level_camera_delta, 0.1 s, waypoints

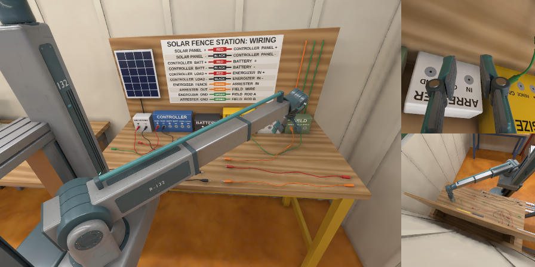R 383 574 889, -13 93 35, -94 0 -35, 28. Base. Camera 673, -3 54 84, 100 5 0

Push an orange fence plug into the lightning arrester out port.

R400500450500459500500
